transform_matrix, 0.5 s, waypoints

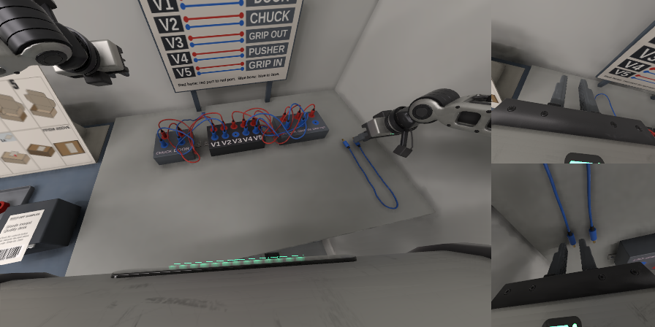R 466 -430 34, 37 4 -93, -11 99 0, 23. L 554 300 239, 75 13 -64, 17 -98 0, 23. Base. Head -3 57. Camera 110 -4 467, 54 -3 -84, -6 -100 0
right matrix: -0.923 -0.110 0.369 0.466 -0.101 0.994 0.044 -0.430 -0.372 0.003 -0.928 0.034; gripper: 0.023
left matrix: 0.635 0.174 0.753 0.554 0.113 -0.985 0.132 0.300 0.764 0.001 -0.645 0.239; gripper: 0.023
base: 0.000 0.000 0.000
head: -0.059 1.001

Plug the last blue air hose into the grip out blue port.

right matrix: -0.923 -0.108 0.369 0.465 -0.099 0.994 0.044 -0.430 -0.371 0.004 -0.929 0.018; gripper: 0.022
left matrix: 0.634 0.174 0.753 0.554 0.113 -0.985 0.132 0.300 0.765 0.001 -0.644 0.239
head: -0.057 0.998
